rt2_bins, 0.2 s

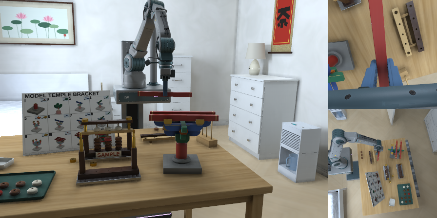R 568 83 1033, -1 0 -100, -97 25 1, 17. Base. Camera 1820 -218 1217, -95 23 -20, 23 97 1

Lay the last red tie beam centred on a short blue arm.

0 163 134 132 129 128 129 231 128 128 128
